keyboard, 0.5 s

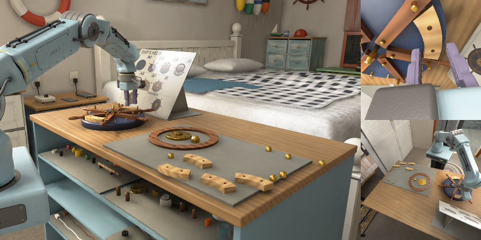R -210 266 1291, 1 100 0, 54 0 84, 36. Base. Camera 332, 0 25 97, 100 -1 0

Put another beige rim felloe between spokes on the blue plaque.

> d47 r19 s96 e3
